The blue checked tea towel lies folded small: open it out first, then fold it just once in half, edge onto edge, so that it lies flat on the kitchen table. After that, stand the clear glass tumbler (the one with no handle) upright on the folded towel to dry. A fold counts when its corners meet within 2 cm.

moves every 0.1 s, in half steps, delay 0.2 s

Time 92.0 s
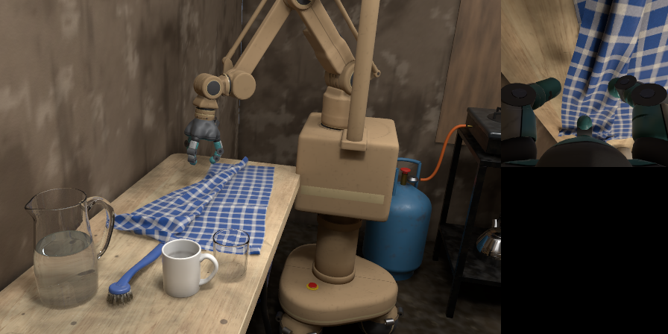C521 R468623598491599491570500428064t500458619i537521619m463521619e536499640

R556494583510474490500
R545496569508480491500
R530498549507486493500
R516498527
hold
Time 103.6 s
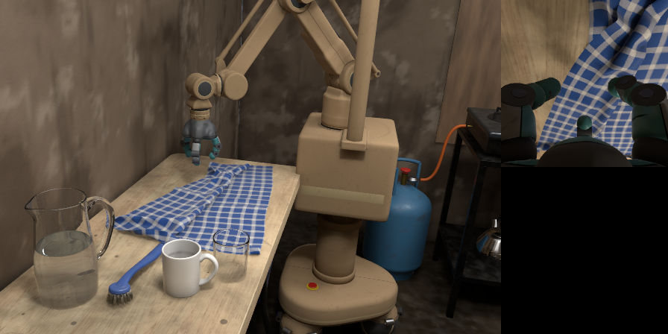C521 R461624596499600501582501443065t500457619i537521620m463521619e530506635

R459492436
R472494454
R485496475
hold
hold
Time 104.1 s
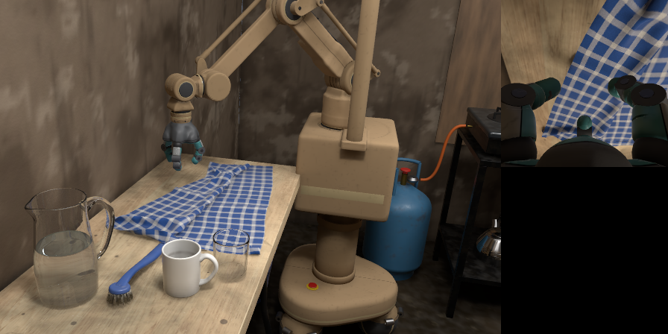C521 R452622581499600501582501443065t500457619i537521620m463521619e527513630

hold
hold
R507512515502500507500t500501500i498499500m501499500
R516526529503500514500t500505500i495497500m504498500
R522536541505500521500t500508500i492495500m507496500
R525540543506500525500t500511500i490494499m509495500
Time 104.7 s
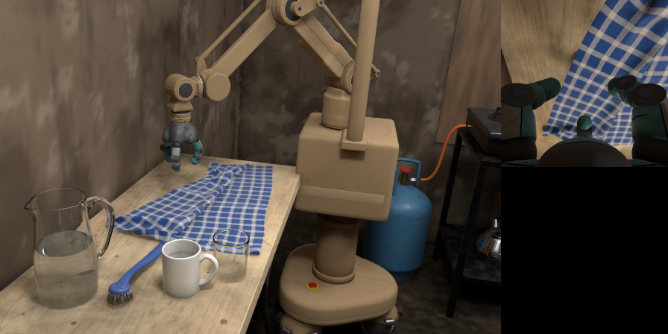C521 R452624583496600501582504443064t500458619i536521620m463521619e527512630

R523540539505500524500t500511500i489494499m510494500
R519540532506500520500t500512500i489494500m510494500
R512542520504500513500t500512500i489494501m511494500
R507542510t500512500i489494503m511494503
R503538506t500505500i494496502m510494503
